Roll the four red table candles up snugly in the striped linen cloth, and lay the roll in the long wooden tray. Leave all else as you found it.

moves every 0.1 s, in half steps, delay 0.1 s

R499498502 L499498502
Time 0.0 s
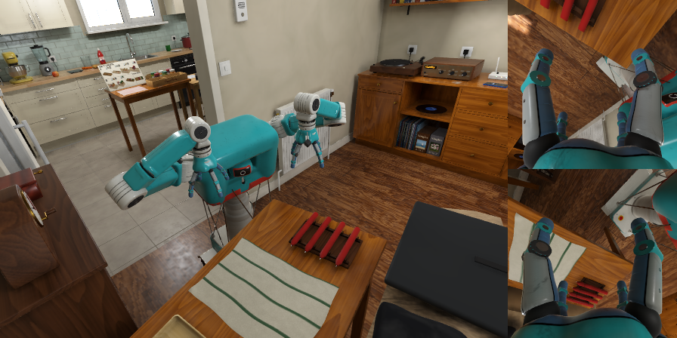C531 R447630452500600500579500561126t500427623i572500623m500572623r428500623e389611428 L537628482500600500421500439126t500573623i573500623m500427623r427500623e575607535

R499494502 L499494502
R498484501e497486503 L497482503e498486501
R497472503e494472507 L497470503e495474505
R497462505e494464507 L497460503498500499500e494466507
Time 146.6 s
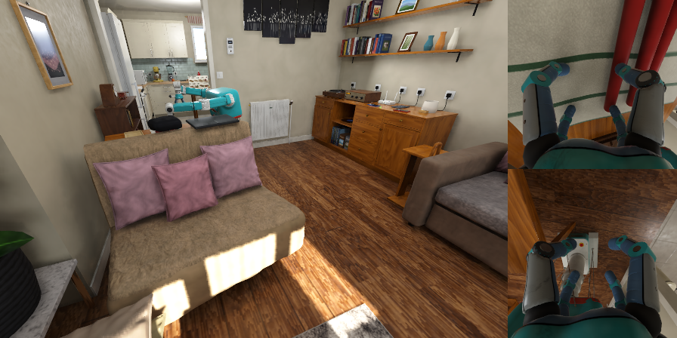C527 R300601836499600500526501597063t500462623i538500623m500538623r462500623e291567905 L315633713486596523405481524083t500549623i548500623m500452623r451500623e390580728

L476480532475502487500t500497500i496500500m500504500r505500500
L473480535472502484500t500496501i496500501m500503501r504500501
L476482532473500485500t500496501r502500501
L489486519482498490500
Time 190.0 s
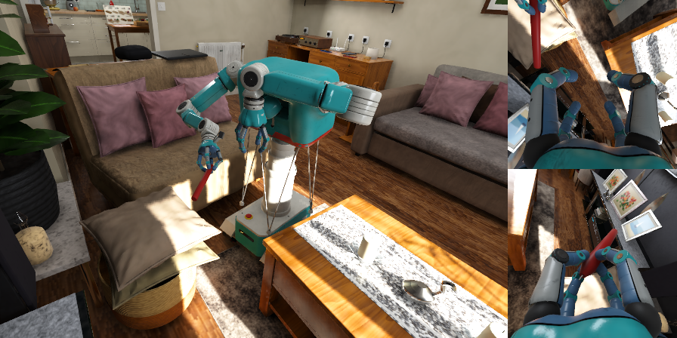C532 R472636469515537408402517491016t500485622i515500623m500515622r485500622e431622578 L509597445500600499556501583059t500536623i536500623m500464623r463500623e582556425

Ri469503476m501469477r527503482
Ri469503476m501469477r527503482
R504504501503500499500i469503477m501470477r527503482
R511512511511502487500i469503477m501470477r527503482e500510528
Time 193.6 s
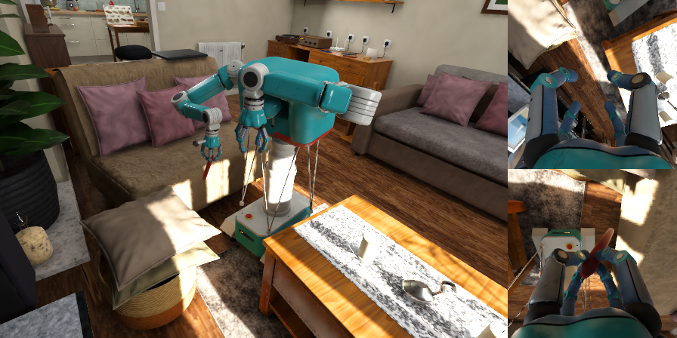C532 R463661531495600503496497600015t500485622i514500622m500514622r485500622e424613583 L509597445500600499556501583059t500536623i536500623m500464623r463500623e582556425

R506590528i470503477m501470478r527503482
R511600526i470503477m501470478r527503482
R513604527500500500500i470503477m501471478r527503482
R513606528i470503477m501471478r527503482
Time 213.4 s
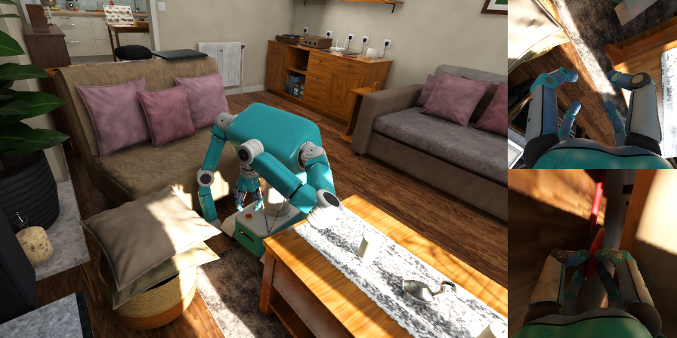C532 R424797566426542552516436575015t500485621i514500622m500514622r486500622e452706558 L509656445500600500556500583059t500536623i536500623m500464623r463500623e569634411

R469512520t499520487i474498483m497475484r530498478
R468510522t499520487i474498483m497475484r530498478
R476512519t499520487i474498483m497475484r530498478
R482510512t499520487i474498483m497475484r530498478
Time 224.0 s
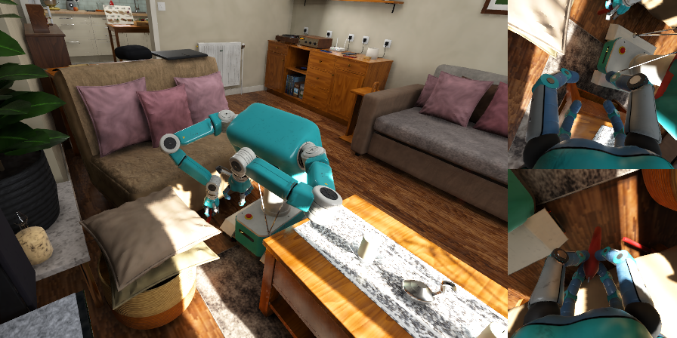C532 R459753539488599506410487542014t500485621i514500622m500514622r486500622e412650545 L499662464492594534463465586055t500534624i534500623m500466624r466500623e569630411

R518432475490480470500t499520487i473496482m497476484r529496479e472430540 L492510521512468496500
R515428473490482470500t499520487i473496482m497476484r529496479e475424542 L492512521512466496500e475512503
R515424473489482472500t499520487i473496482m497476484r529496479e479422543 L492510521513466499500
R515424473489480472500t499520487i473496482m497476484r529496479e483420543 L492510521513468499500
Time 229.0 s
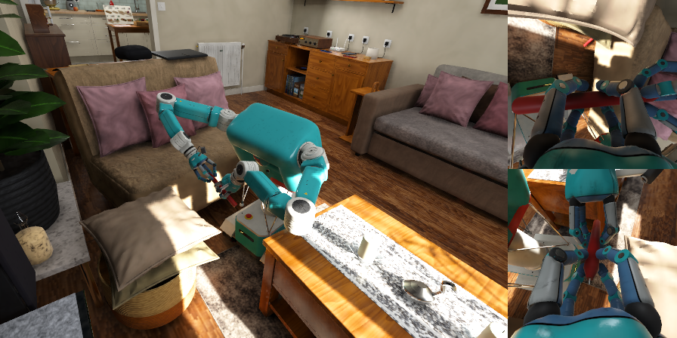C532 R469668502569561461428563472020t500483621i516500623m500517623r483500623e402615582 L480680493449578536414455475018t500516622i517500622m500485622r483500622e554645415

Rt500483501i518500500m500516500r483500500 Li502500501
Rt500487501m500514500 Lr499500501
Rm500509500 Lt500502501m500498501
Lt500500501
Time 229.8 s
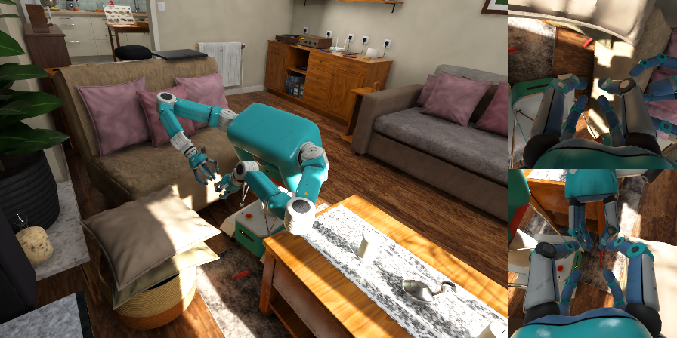C532 R469668502569561461428563472054t500466623i535500623m500534623r466500623e402615582 L480680493449578536414455475026t500520623i519500623m500481623r480500623e554645415

hold
hold
R497496503 L511508494
R488488510 L520518486
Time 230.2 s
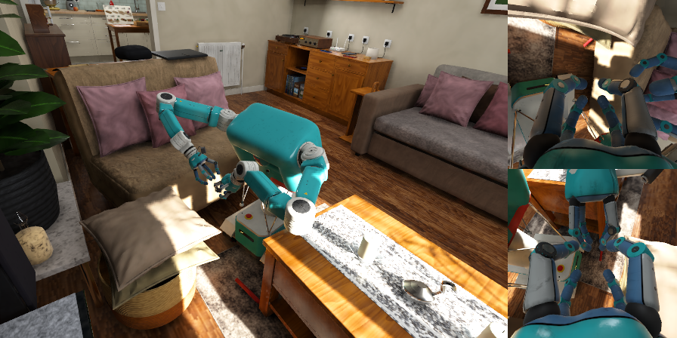C532 R469668502569561461428563472054t500466623i535500623m500534623r466500623e402615582 L480680493449578536414455475026t500520623i519500623m500480623r480500623e554645415

R487496517503500503500 L526520478499500497500
R491514522508502507500 L529514470496502494500
R497546529517502513500 L528496461489504489500
R502578535523502518500 L525478452483506483500
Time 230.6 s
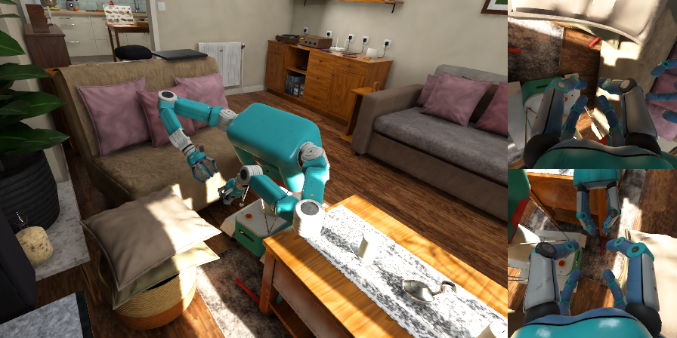C532 R465669506566565463425562475054t500466623i535500623m500534623r466500623e403614586 L486683488452581535412458477027t500520623i519500623m500480623r480500623e560646413

R505594538528502522500e500500489 L523464447481506478500e483428500
R508594541528504522500e502496477 L522458444478506474500e475454503
R509594542527504523500 L520456441478506472500e471436508
R509596542527504523500 L520456443478508472500
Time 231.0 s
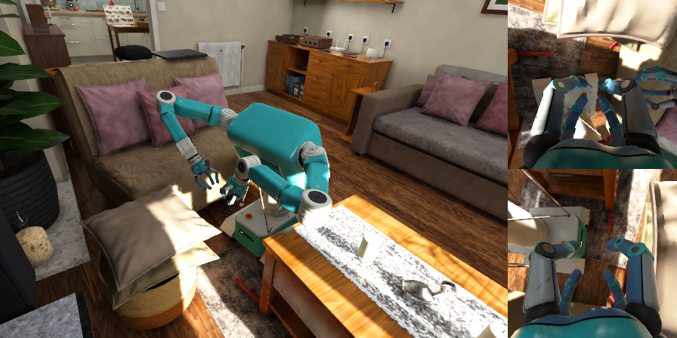C532 R466690515554581477416553489054t500466623i535500623m500534623r466500623e403613580 L491675476468592523405471487027t500520623i519500623m500480623r480500623e563635412

R508592540526506523500 L520454443478508474500
R505588536523508524500 L519456445478506474500
R500586532520512525500 L520456443478506474500
R497584531515518527500 L519456445478508472500
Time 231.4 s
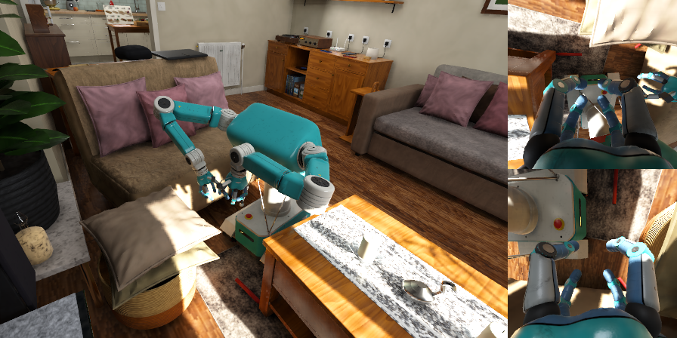C532 R466710524538592491408539502054t500466623i535500623m500534623r466500623e404615566 L495665463488599508401489495027t500520623i519500623m500480623r480500623e562622413

R495582530515520529500 L513470460486504482500
R491578529513520528500e500566477 L506490485494502493500
R489576524510520530500e501570481
R491574522510522530500e505576482
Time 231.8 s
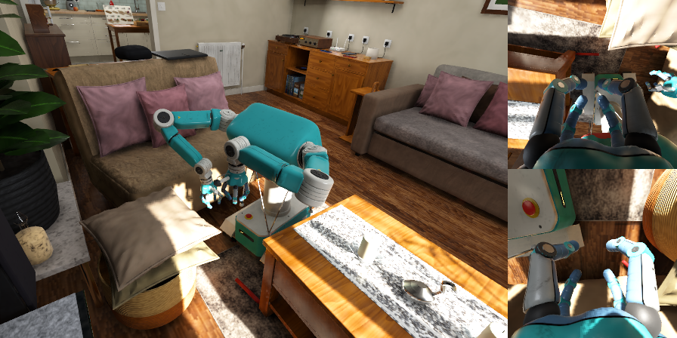C532 R464728531517598497403518519054t500466623i535500623m500534623r466500623e406627555 L498659456499600500400499499027t500520623i519500623m500480623r480500623e560617414

R491574522511522528500e511580483 L501502498
R491574522511520528500e515578482
R495552518509514521500
R500520506
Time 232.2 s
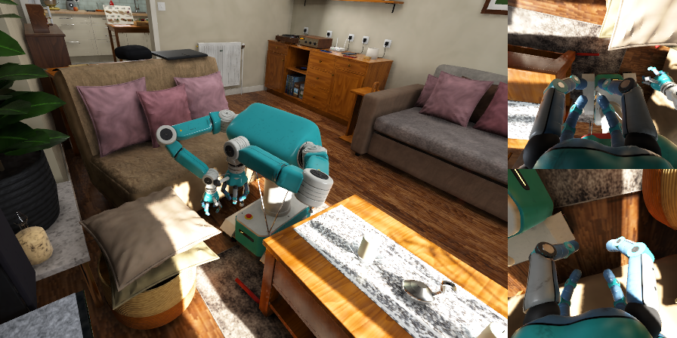C532 R461744536497600504406496534054t500466623i535500623m500534623r466500623e409644548 L497659456500600500400500499027t500520623i519500623m500480623r480500623e560617414

hold
hold
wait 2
Re495498509
R501502498e504482489
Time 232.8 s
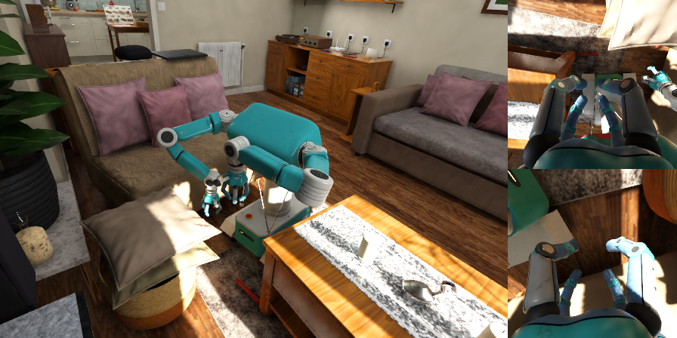C532 R461745536495600505407494535054t500466623i535500623m500534623r466500623e410646547 L497659456499600500400499499027t500520623i519500623m500480623r480500623e560617414

Re514468469
Re520462460
Re523466462
Re518474475
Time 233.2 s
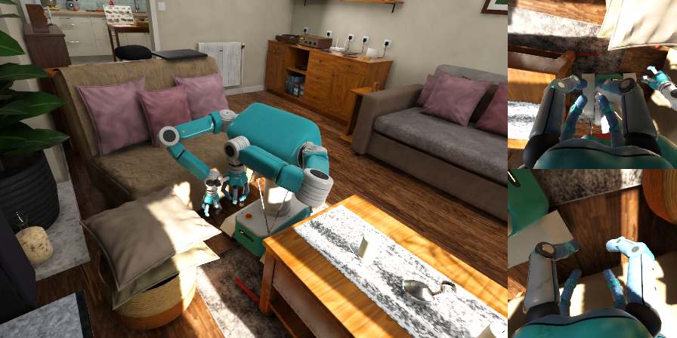C532 R461745536495600505406494535054t500466623i535500623m500534623r466500623e414640539 L497659456499600500400499499027t500520623i519500623m500480623r480500623e560617414

hold
hold
hold
R500500500
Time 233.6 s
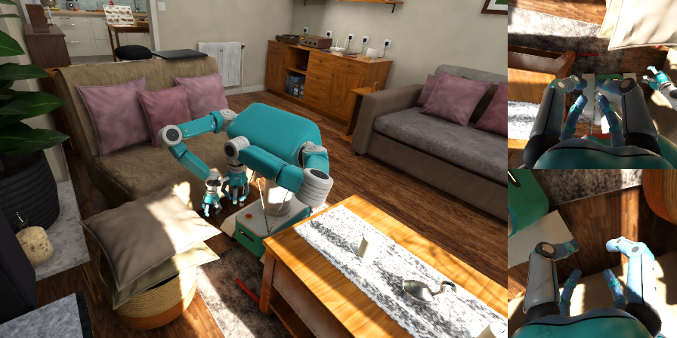C532 R461745536495600505407494535054t500466623i535500623m500534623r466500623e418637534 L497659456499600500400499499027t500520623i519500623m500480623r480500623e560617414

hold
R496520500499506508500e487532518
R486552503500516517500e483576532
R478574507501522524500e485604546
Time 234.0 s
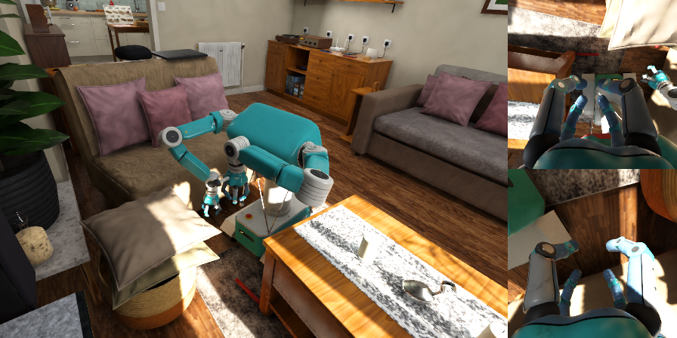C532 R460746536493600505407492537054t500466623i535500623m500534623r466500623e418639534 L497659456499600500400499499027t500520623i519500623m500480623r480500623e560617414

R474580505501524526500e491608550
R474578505501524526500e504596540
R478576507501524526500e517580524
R479572505499524525500e525570512
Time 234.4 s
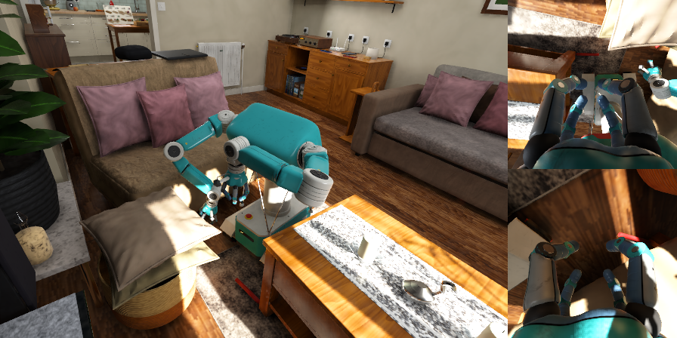C532 R454765538474596510420473554054t500466623i535500623m500534623r466500623e418661542 L497659456499600500400499499027t500520623i519500623m500480623r480500623e560617414

R474570505497524525500e527564513
R464568503496522526500
R454562502496520528500
R448558501496518528500
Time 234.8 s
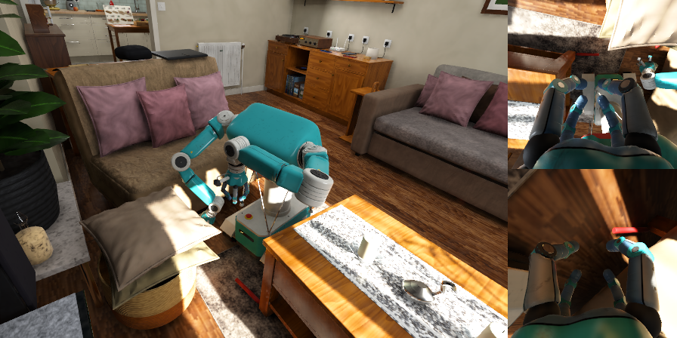C532 R448779539460591514435461566054t500466623i535500623m500534623r466500623e425675543 L497659456499600500400499499027t500520623i519500623m500480623r480500623e560617414

R444556502495516530500
R441554503493516529500
R440552505494516528500
R441546509495514524500
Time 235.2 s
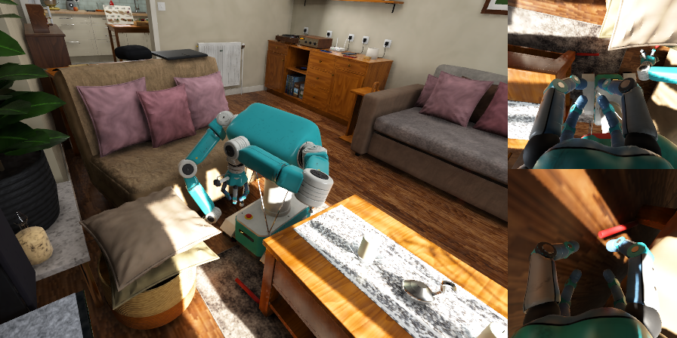C532 R433792540441579518457451576054t500466623i535500623m500534623r466500623e432686546 L497659456499600500400499499027t500520623i519500623m500480623r480500623e560617414

R444540513495510519500
R445534515495506513500
R446528518498504510500
R448524519498504510500
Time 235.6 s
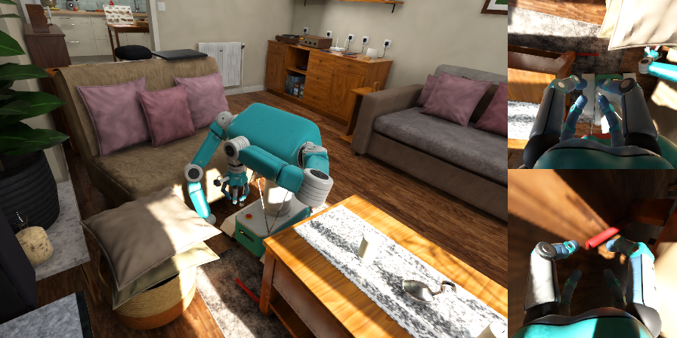C532 R422800542433572520469449580054t500466623i535500623m500534623r466500623e438694551 L497659456499600500400499499027t500520623i519500623m500480623r480500623e560617414

R450524519497504507500
R464518516498502506500
R484506507
hold
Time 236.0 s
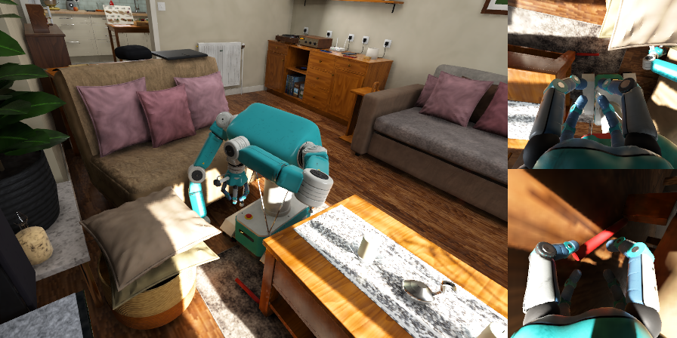C532 R411805546430568521474448581054t500466623i535500623m500534623r466500623e441699555 L497659456499600500400499499027t500520623i519500623m500480623r480500623e560617414

hold
R499502502
R479512509
R461520517500498500500
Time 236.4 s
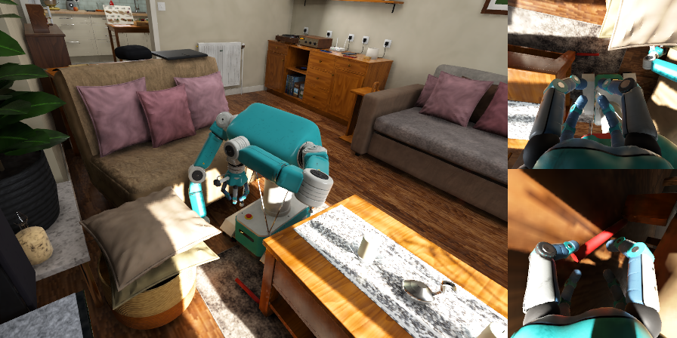C532 R410805546430568521474448581054t500466623i535500623m500534623r466500623e442699555 L497659456499600500400499499027t500520623i519500623m500480623r480500623e560617414

R463518513500496500500
R473512509500496500500
R479506505
R484504502500498500500t500503500i497500500m500496500r504500500
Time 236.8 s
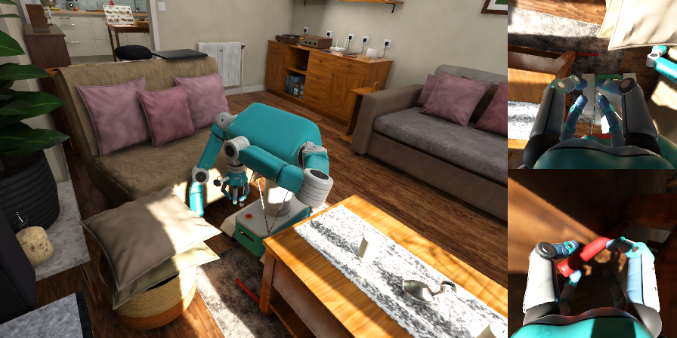C532 R402809549429568520472448581054t500466623i535500623m500534623r466500623e446703559 L497659456499600500400499499027t500520623i519500623m500480623r480500623e560617414

R494502500t500504500i496500500
R504502501m500496500r505500500
R506504500t500503500i496500500m500496500r504500500
R506504500t500503501i496500501m500496501r504500501
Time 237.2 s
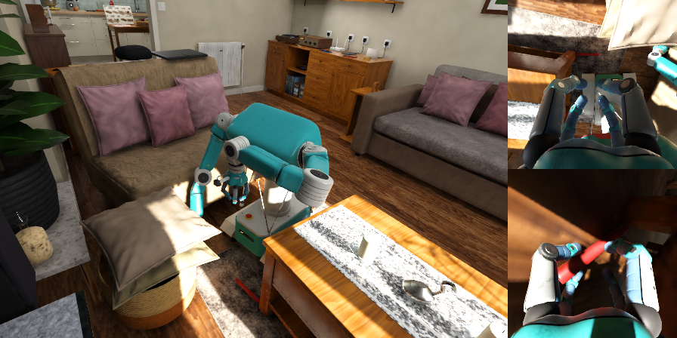C532 R401810549429568519472448581046t500470622i532500623m500531623r470500623e449705560 L497659456499600500400499499027t500520623i519500623m500480623r480500623e560617414

R507502505502500501500t500502501m500496500e562526511
Rt500502501i496500500m500495500r503500501e556524511
Rt500502501i495500500m500494500r503500501
R504498506t500502501i495500500m500495500r504500500
